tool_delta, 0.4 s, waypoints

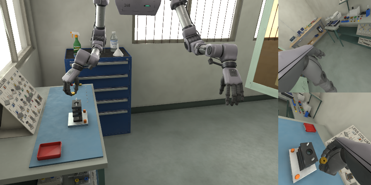R -374 538 1169, 1 100 0, -60 0 -80, 19, tips 15 29 124, 22 63 125, 5 63 125, -12 43 56, -28 40 51. L 421 434 937, 0 100 0, 0 0 100, 96, tips 15 12 123, 26 -105 124, 5 -106 125, -16 -106 122, -40 -102 103. Base. Camera 703, 1 41 91, 100 -3 0

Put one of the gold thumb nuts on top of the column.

R575537495500501480485t502517495i499492498m500491497r500499501l500499500 L500500500500500500500 B500500500
